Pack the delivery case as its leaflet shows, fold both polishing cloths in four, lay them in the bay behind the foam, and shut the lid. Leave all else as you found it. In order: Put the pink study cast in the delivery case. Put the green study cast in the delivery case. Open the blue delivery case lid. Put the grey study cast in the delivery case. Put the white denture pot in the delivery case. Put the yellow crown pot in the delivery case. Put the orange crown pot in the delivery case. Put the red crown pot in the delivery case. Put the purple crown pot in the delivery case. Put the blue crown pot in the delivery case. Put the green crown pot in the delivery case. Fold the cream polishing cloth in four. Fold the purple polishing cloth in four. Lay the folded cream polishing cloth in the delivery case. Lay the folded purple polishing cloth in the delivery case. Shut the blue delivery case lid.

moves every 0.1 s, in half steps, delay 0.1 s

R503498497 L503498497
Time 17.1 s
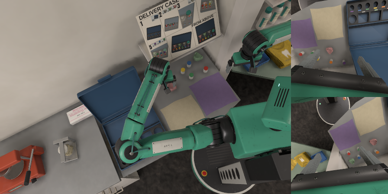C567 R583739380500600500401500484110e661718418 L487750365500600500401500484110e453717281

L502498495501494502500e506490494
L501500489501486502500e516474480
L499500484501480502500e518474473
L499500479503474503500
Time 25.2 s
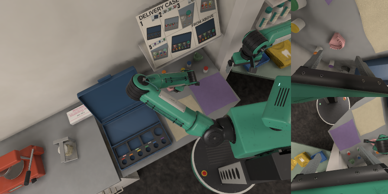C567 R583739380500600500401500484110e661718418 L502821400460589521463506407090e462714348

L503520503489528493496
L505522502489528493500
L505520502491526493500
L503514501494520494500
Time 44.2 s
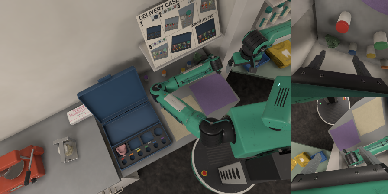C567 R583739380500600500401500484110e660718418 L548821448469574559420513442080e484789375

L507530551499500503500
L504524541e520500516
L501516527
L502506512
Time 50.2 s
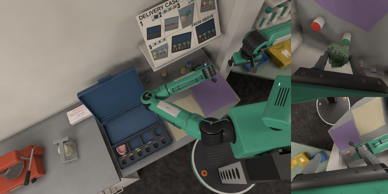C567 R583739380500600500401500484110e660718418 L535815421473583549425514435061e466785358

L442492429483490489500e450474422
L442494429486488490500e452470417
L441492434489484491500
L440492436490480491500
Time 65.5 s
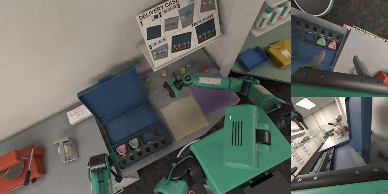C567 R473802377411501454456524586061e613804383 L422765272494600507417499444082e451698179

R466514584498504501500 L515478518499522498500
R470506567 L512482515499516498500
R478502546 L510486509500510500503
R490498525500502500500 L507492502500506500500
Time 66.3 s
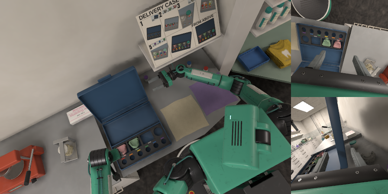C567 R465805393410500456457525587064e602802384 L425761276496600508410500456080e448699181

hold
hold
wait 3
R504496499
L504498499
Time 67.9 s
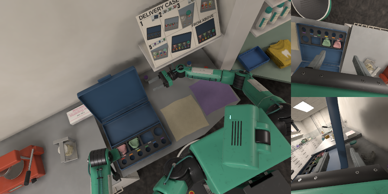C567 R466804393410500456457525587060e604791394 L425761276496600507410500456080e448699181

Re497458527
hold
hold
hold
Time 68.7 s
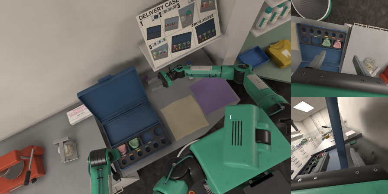C567 R464805392410500456457525587060e603786397 L425761276496600507410500456080e448699181

R452498478
R449498475
R454498476
R464498481
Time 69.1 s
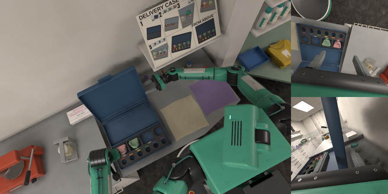C567 R452805387410500455457525587060e593786395 L424761276496600507410500455080e448699181

R476498487
R492498494
R499498498501500502500
hold
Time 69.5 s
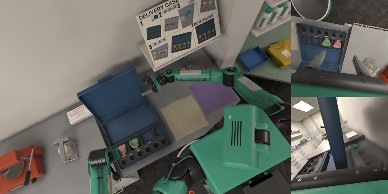C567 R448805385410500455457525587060e587786393 L425761276496600507410500456080e448699181

R504498499
R504496499500500500497
hold
R504498499500500500497
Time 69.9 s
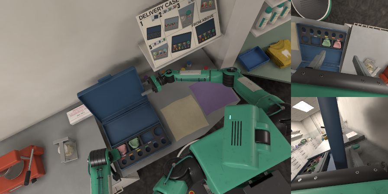C567 R448805385410500455457525587057e587786393 L425761276496600507410500456080e448699181

hold
R502498499500500500497
hold
R502498499500500500497
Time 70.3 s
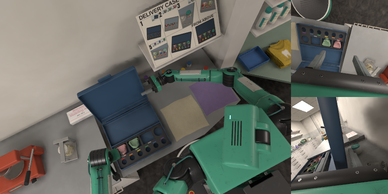C567 R448805385410500455457525587051e587786393 L425761276496600507410500456080e448699181

R504498499
R504498499500500500497
hold
R502496499500500500497
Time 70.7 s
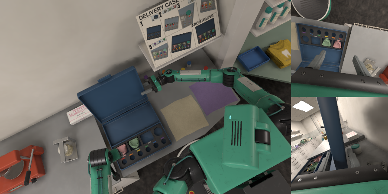C567 R448805385410500455457525587045e587786393 L425761276496600507410500456080e448699181

hold
R504498499501500502497
hold
R504498499500500500497
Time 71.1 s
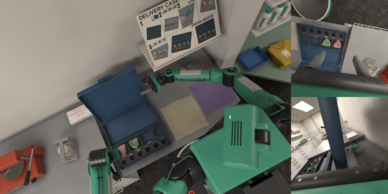C567 R448805385410500455457525587039e587787393 L425761276496600507410500456080e448699181

hold
R502498499500500500497
hold
R503496497500500500497
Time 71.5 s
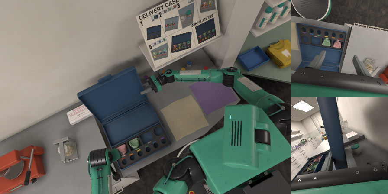C567 R448805385410500455457525587033e587786393 L425761276496600507410500456080e448699181

R504496499
R503496497500500500497
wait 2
R505496496503500501500
R506494492508500504500
R509492489510500505500
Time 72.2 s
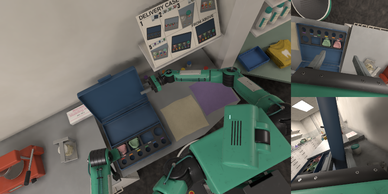C567 R448805385410500456457523587032e587787393 L424761276496600507410500456080e448699181

R508492487511500507500
R508492487511500507500
R508492487510500505500
R508492487510500505500
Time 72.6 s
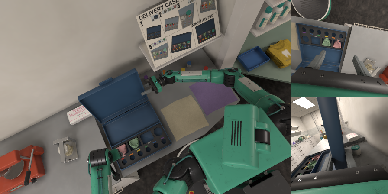C567 R449804383410500456456514589032e589788393 L425761276496600507410500456080e448699181

R508492487511500507500
R508492487511500507500
R508494487510500505500
R508494487510500505500
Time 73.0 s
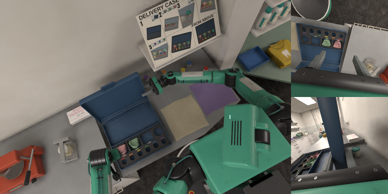C567 R450803381410500456456506590032e591789392 L425761276496600507410500456080e448699181

R508494487510498505500
R508494487510498505500
R509494489510500505500
R509494489510500505500
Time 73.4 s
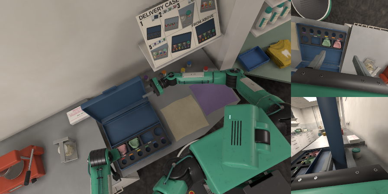C567 R451803378410500455455496589032e592790392 L424761276496600507410500455080e448699181

R509496489510500505500
R509496489510500505500e503502501
R508496487511500507500e503502501
R509496489511500507500
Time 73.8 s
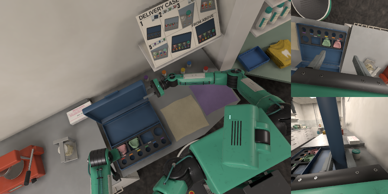C567 R452803376410501456456488589032e594791392 L425761276496600507410500456080e448699181

R507498489510500505500
R507498489510500505500
R509498489510500505500
R509498489510500505500
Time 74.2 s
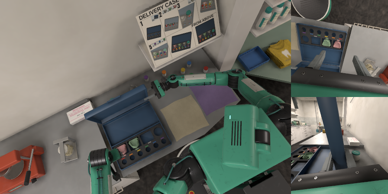C567 R453803374410500456457478587032e595792392 L425761276496600508410500456080e448700181

R509498489510500505500
R509500489510500505500
R509500489511500507500
R507500489510500505500
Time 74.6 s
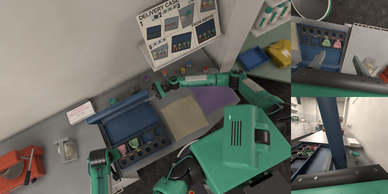C567 R454803372410500456458471586032e596793391 L424761276496600507410500455080e448700181

R507500489510500505500
R507500489510498505500
R507500489510498505500
R507502489510500505500
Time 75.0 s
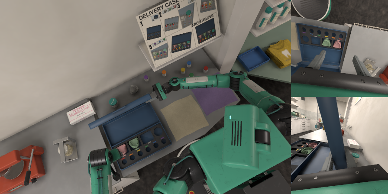C567 R456804370411500455459461582032e598795390 L425761276496600507410500456080e448700181

R507502489511500507500
R507502489511500507500
R507502489510500505500
R507502489510500505500
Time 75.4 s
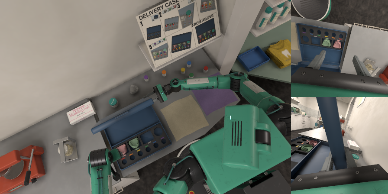C567 R457804367411500455461453579032e599797389 L425761276496600508410500456080e448700181

R505502490510500505500
R505502490510500505500
R505504490510500505500
R505504490510500505500
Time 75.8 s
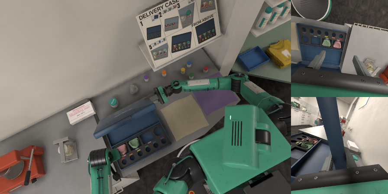C567 R458805365410500455463445575032e600798387 L425761276496600508410500456080e448700181

R505504490510500505500
R506504492510500505500
R506504492510500505500
R506504492510500505500
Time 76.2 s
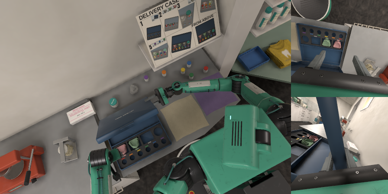C567 R459806363410500456465438570032e601800386 L425761276496600508410500456080e448700181

R506504492510500505500
R506506492510500505500
R506506492511500507500
R504506492511500507500
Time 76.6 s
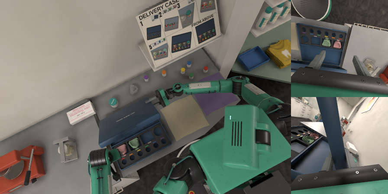C567 R460808361410500456467431565032e602802384 L425761276496600508410500455080e448700181

R504504492510500505500
R504504492510500505500
R504506492510500505500
R504506492510500505500
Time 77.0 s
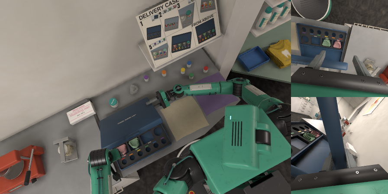C567 R461809359410500455470425559032e603804382 L425761276496600507410500456080e448700181

R504506492510500505500
R504506494510500505500
R504506494510500505500
R502506495510500505500
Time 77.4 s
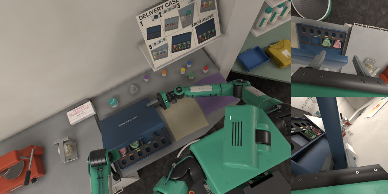C567 R461811358411500455473420554032e603806381 L425761276496600508410500456080e448700181

R502506495510500505500
R502508495510500505500
R502506495510500505500
R501504497508502504500
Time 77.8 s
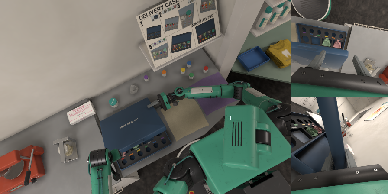C567 R462813356411500455476415547032e604808379 L425761276496600508410500456080e448700181

hold
hold
hold
Le492520496
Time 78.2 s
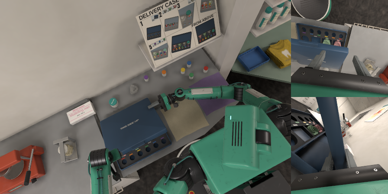C567 R462814356410500456478413544032e605809378 L425761276496600508410500456080e448700181

Le483544493
Le479556495
Re496492506 Le478558497
Le480558498
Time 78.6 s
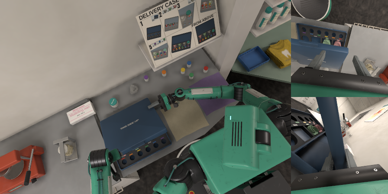C567 R462814356410500456478413544032e605808379 L425761276496600508410500455080e444711180

Le479552501
Le474570505
L502498499e479558507
Le484544508
